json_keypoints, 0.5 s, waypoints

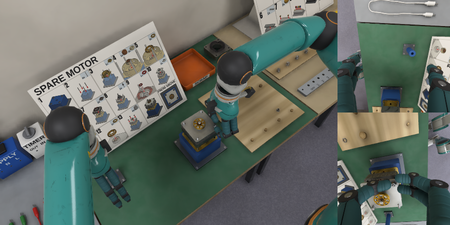R 482 -76 127, 9 6 -99, -92 39 -6, 8, tips 0 -13 129, 12 10 129, -12 13 131. L 596 225 172, 0 0 -100, 97 -25 0, 126, tips 0 76 146, 12 -74 147, -12 -74 147. Base. Camera 277 262 778, 44 -36 -82, -75 -65 -11
{"right": {"points": [470.9, -82.8, 246.2, 494.4, -81.2, 127.8, 469.1, -70.5, 126.1], "thumb": [0.0, -12.9, 129.4], "index": [11.5, 10.2, 129.3], "middle": [-11.5, 13.3, 131.2]}, "left": {"points": [596.7, 225.0, 291.8, 666.8, 206.7, 171.5, 525.5, 243.4, 172.2], "thumb": [0.0, 75.7, 145.8], "index": [11.5, -74.1, 146.6], "middle": [-11.5, -73.9, 146.6]}, "base": [0.0, 0.0, 0.000]}

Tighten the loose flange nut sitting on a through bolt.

{"right": {"points": [475.0, -82.8, 246.6, 499.7, -73.1, 128.7, 472.6, -79.3, 125.8], "thumb": [0.0, -12.4, 129.4], "index": [11.5, 12.0, 130.7], "middle": [-11.5, 13.1, 130.9]}, "left": {"points": [596.5, 224.9, 291.6, 666.4, 206.6, 171.3, 525.4, 243.3, 172.0], "thumb": [0.0, 75.6, 145.9], "index": [11.5, -74.0, 146.7], "middle": [-11.5, -73.8, 146.7]}}
